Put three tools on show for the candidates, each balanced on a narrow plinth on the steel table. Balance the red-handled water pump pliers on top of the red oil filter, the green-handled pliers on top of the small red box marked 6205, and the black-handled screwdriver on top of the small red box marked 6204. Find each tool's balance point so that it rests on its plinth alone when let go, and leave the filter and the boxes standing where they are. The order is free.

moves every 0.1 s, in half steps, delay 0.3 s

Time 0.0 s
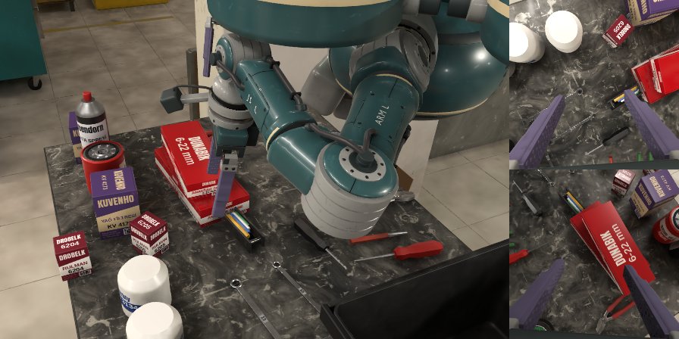C534 R491607492491588454402501521080e543572542 L489615406483598513487485598080e526572352

hold
R500504504498502501500
R498512510496508502500
R496524520493514504500
R494534528488520504481
R494542537485524505500
R492548542483528506500
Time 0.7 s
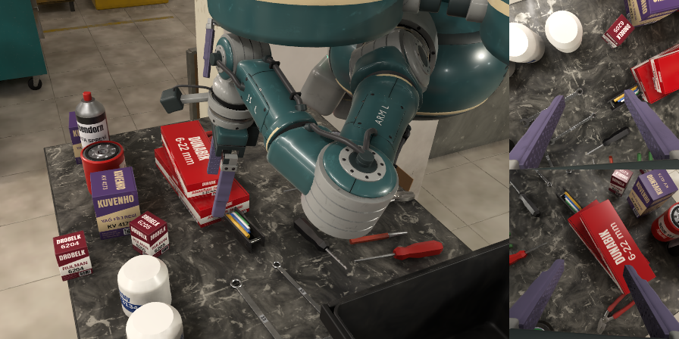C534 R490608493488588453403500525080e545573543 L489615406483598513487485598080e526572352

R492552547482532509500
R490554547483532511500
R491554549483532511500
R488554548483532511500
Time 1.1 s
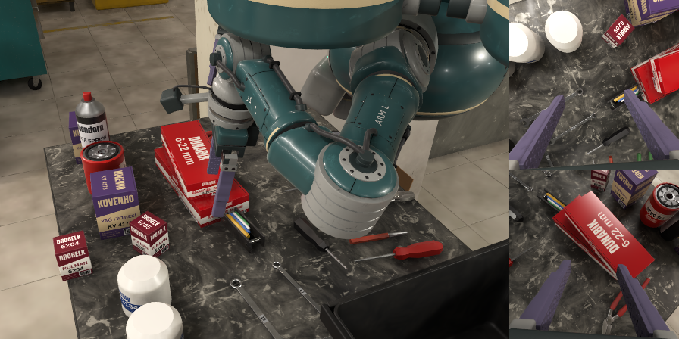C534 R489617501476581447409500541061e553580548 L489615406483598513487485598080e526572352

R489554550484532513500
R489554550485532514500
R489552550485532514500
R489552550487532513500
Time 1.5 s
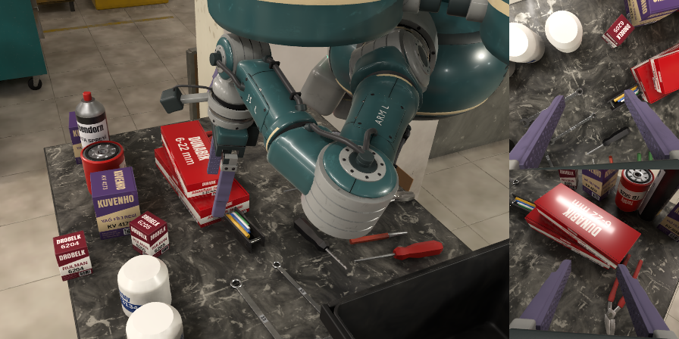C534 R487628510458572445421500561061e566587552 L489615406483598513487485598080e526572352

R490550547489530514500
R492542542491526513500
R495532534494520510500
R496522524495514507500
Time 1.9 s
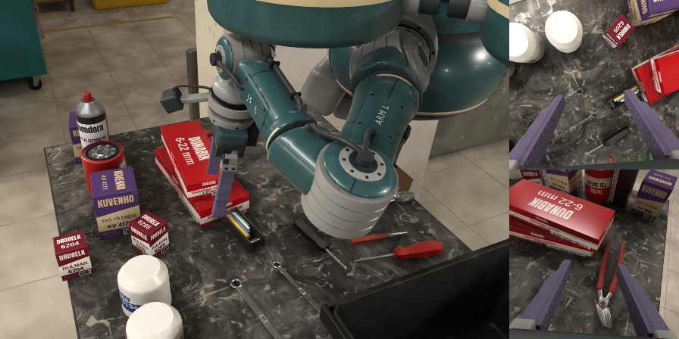C534 R485639521439562450436500577061e575592551 L489615406483598513487485598080e526572352

R497514513498508505500
R498506505499504503500
R500502500500502500500
R500500500
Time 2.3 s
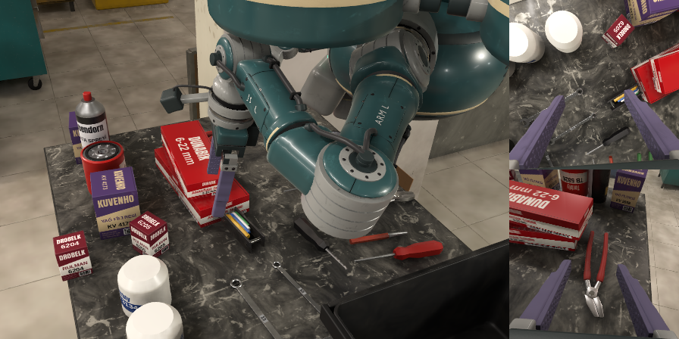C534 R484645527429555455447500585061e579597549 L489615406483598513487485598080e526572352

R500500500
R497502499
R491516496500502500500
R481530489500504500500
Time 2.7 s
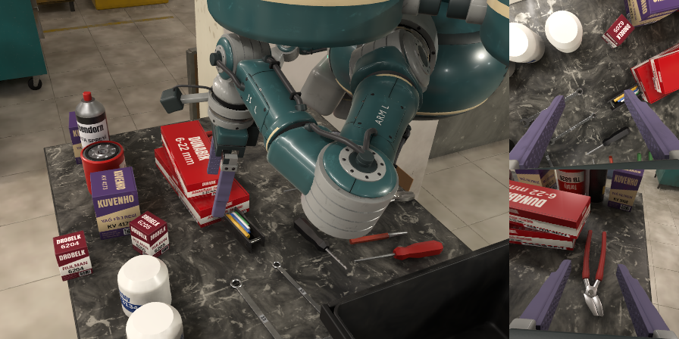C534 R484645527428554456448500585061e580598549 L489615406483598513487485598080e526572352

R474544484500506500500
R470550481500506500500
R474548484
R479540488
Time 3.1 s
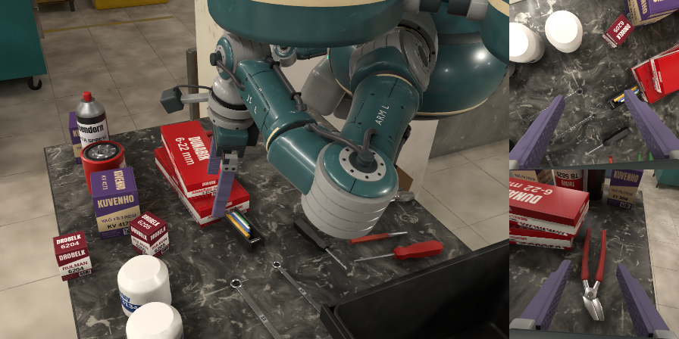C534 R481649526428554457449500586061e578599547 L489615406483598513487485598080e526572352

R485528492
R490518494
R496510497
hold
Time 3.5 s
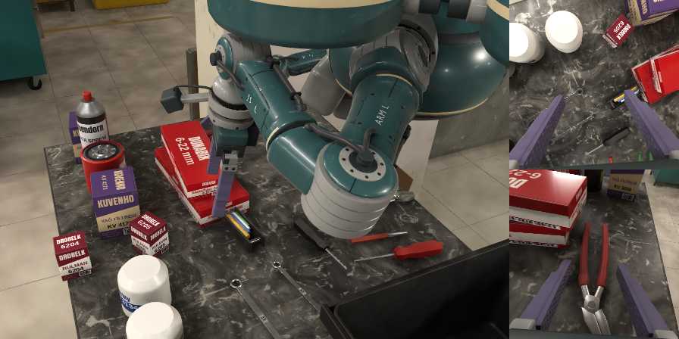C534 R476659523427554459451500587061e572605541 L489615406483598513487485598080e526572352

hold
R500500500500500500460
R500500500500500500460
R500500500500500500460
hold
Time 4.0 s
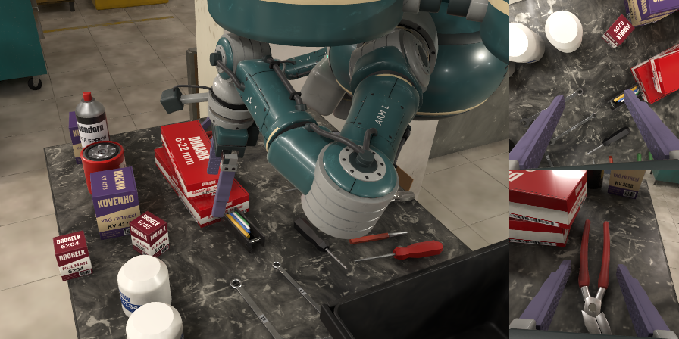C534 R475660522427554459451500587061e570606539 L489615406483598513487485598080e526572352

R500500500500500500460
R500500500500500500460
R500500500500500500490
R500492500500500500490
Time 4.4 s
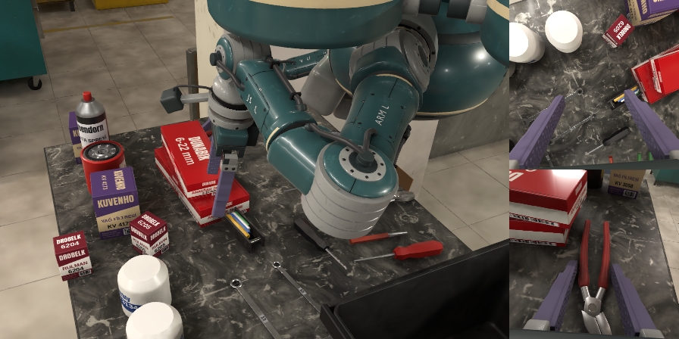C534 R475660522427554459451500587041e570606539 L489615406483598513487485598080e526572352

R500480500500500500490
R498464501
R499448503
R498440501
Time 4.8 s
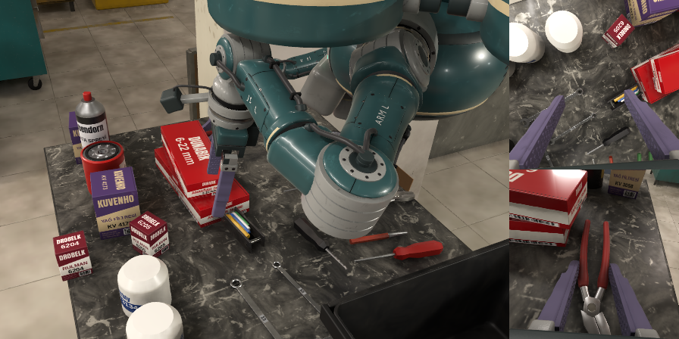C534 R475660522427555459451500587040e570606540 L489615406483598513487485598080e526572352

R500440500
R499450498
R500462500
R500478500500500500500
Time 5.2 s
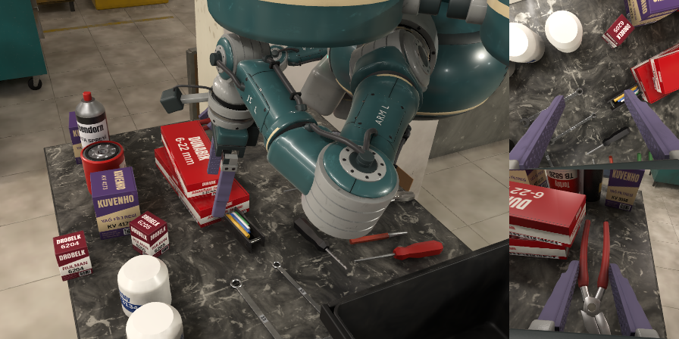C534 R475649523427555459451500587040e572601545 L489615406483598513487485598080e526572352

hold
hold
hold
R497484499
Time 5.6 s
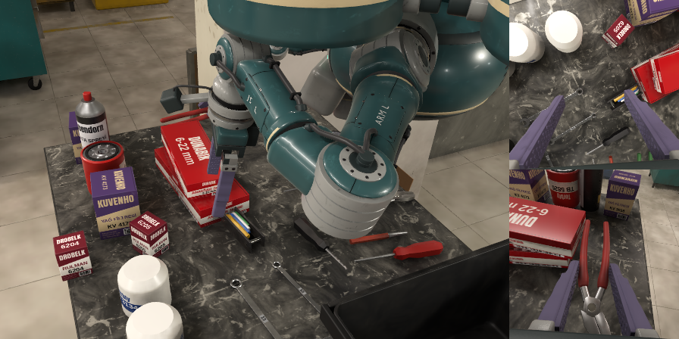C534 R475643522427555459451500587040e573597548 L489615406483598513487485598080e526572352

R494466496500502500500
R481448485500504500500
R467440465500506500500
R455446437500506500500
R453460416500506500500
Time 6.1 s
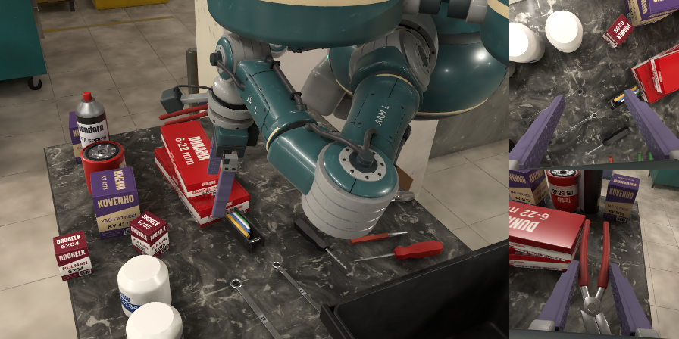C534 R475640522427555460452500588040e573596549 L489615406483598513487485598080e526572352

R459474400498506501500
R463484395498508501500
R465488395498508501500
R462490398499508503500
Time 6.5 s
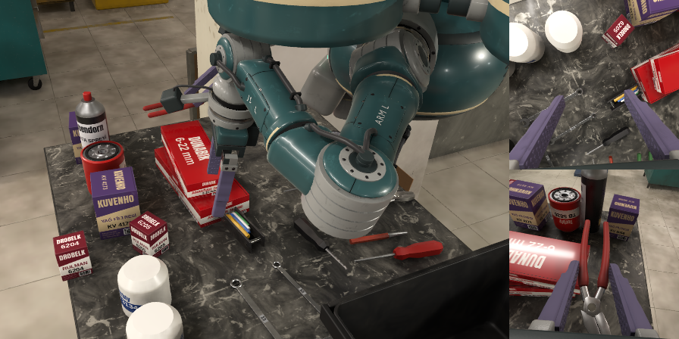C534 R467630511426556463455500589040e565594547 L489615406483598513487485598080e526572352

R456492403499506503500
R452492408498506501500
R448488423500506500500
R449488438501506502500
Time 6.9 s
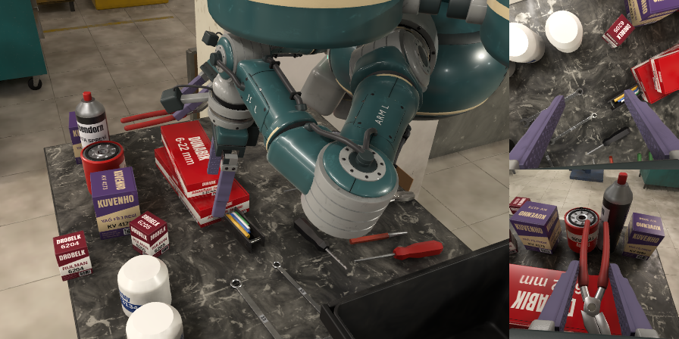C534 R459627490424555467460500592040e554600535 L489615406483598513487485598080e526572352

R459490458
R472492471
R486494489
hold
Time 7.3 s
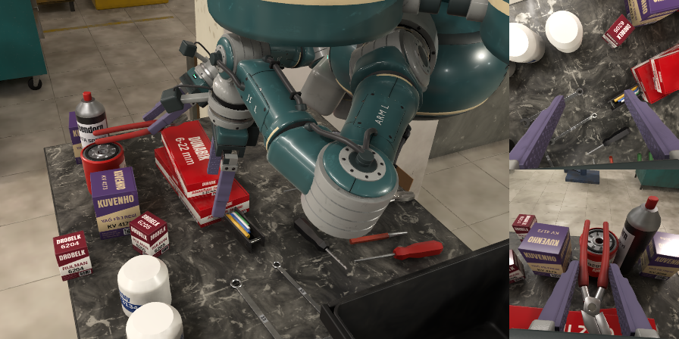C534 R449625473422555470464500593040e542601520 L489615406483598513487485598080e526572352

R500500500500502500500
hold
R500500500
hold
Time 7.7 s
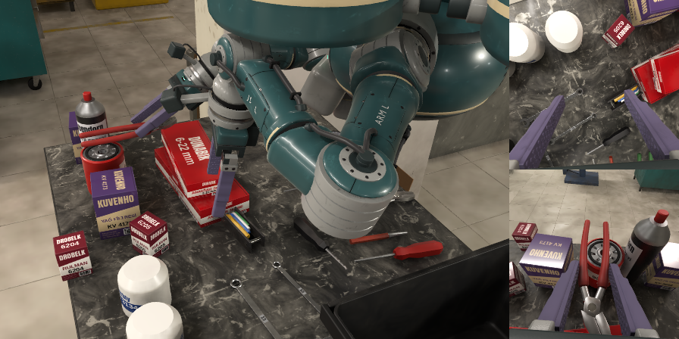C534 R445624469422555471465500594040e539599516 L489615406483598513487485598080e526572352

hold
hold
R498498501
hold
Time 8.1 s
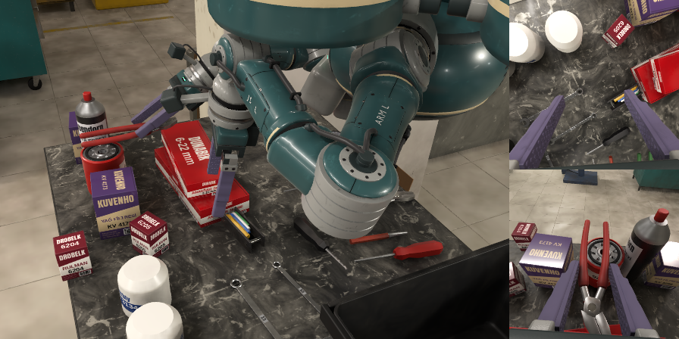C534 R445624469421555471466500594040e539599515 L489615406483598513487485598080e526572352

hold
R500500500
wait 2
R487504500
R471508501500502500500
R453512501500504500500
R442514500501506502500
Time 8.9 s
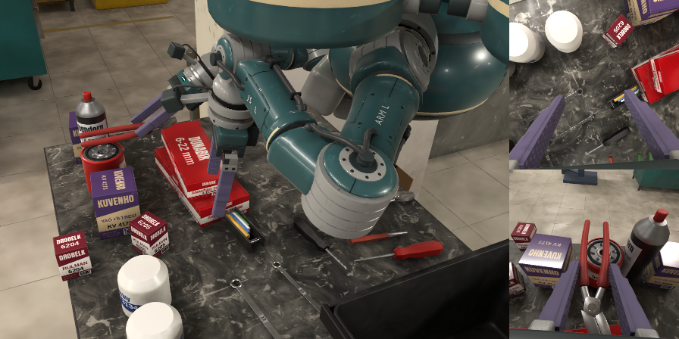C534 R445624469421555471466500594040e539599515 L489615406483598513487485598080e526572352

R446518500501506502500
R460520500
R480524501
R492526502498502501500
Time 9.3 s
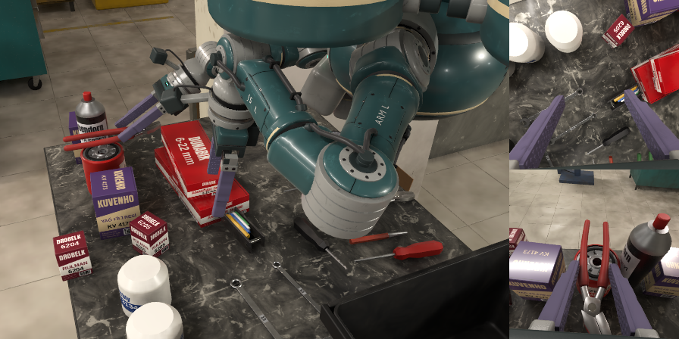C534 R435627469421555474468500595040e534595509 L489615406483598513487485598080e526572352

R498524501
R500518500
hold
R500504500502500499514
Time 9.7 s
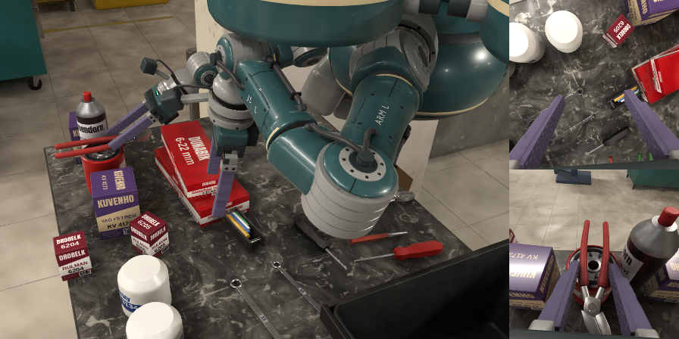C534 R431632470420555475470500595040e532591502 L489615406483598513487485598080e526572352

R500500500502500499508
R500500500500500500500
hold
hold
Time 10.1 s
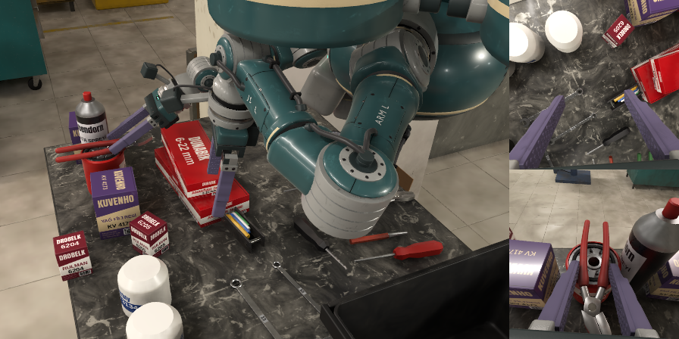C534 R431634470420555475470500595040e532591500 L489615406483598513487485598080e526572352

hold
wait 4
R499502498
hold
hold
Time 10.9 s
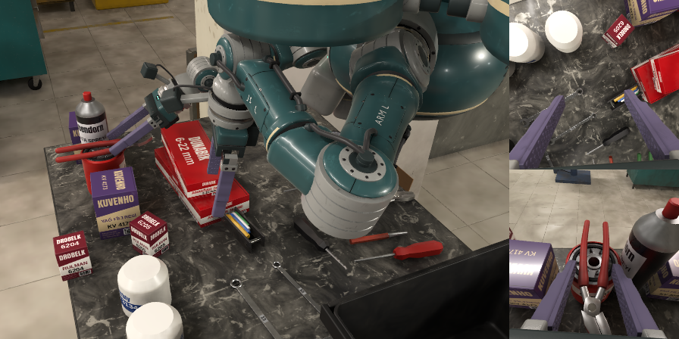C534 R431634470420555475470500595048e532591501 L489615406483598513487485598080e526572352

hold
R500498500
R500490500e499490503 L500490500e500490500
R501474502e499474503 L500474500e500474500
R500456500e502460504 L500458500e500458500
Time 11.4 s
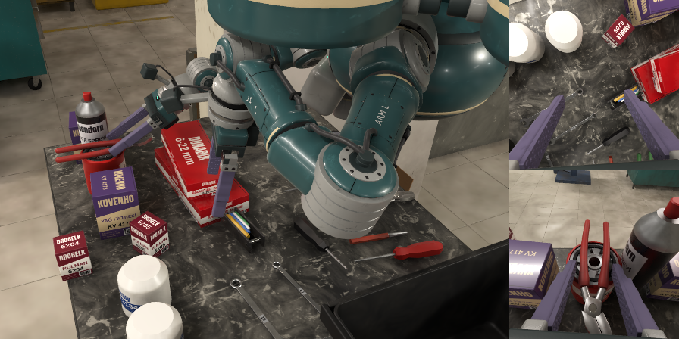C534 R431634469420555475470500595048e531591500 L489615406483598513487485598080e526572352

R500446500e501456506 L500446500e498452501
R500448500e501458506 L500448500e498454501
R500456500e501458502 L498454501e498458501
R502458499e500458500 L500460500e500458500
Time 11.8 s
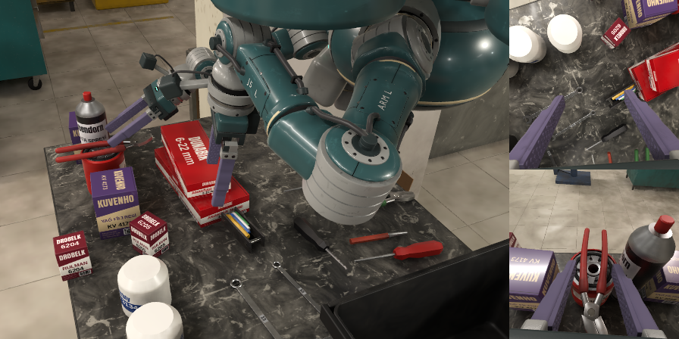C534 R431628469420554475470500595048e531586501 L489609406483598513487485598080e526567352

R502464499e500456496 L500466500e502458499
R500478500e501466493 L500478500e504470498
hold
hold
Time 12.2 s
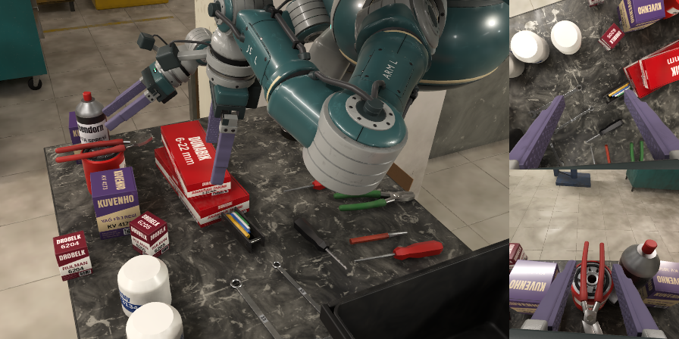C534 R431618469420555475470500595048e531578501 L488599406483598513487485598080e525558352

hold
hold
hold
hold
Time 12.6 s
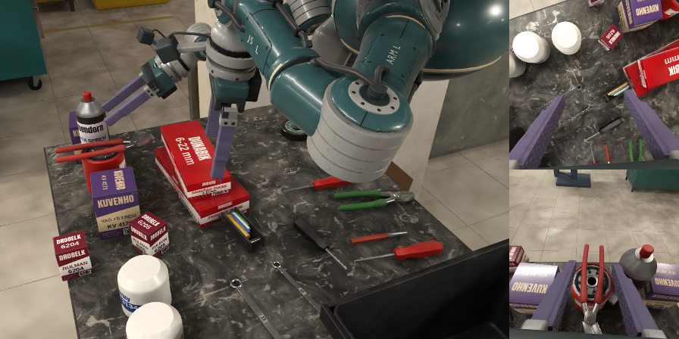C534 R431617469420555475470500595048e532573500 L489597406483598513487485598080e526554352

Le500510500
Le497518504
L500500500e495524507
Le495524507
Le494528510
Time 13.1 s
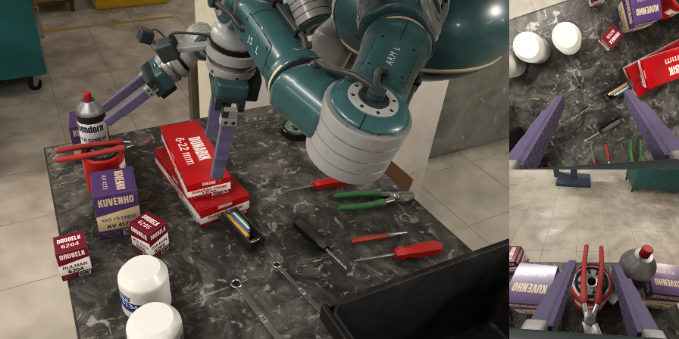C534 R431617469420555475470500595048e531573500 L488597406483598513487485598080e526555352

Le493530513
Le490534516
L501502502e490534516
R500488500 L497508513500502500500e490510507
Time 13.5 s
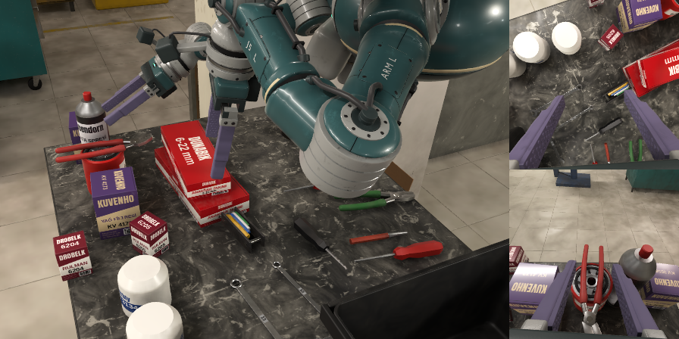C534 R431617469420555475470500595048e531573500 L488597406483598513487485598080e525560354

R500474500 L493516526500506500500e486490503
R500464500 L491524540503508501500e480474501
R500462500 L491528549503510501500e472460503
R501460502 L490534552504512500500e470478511
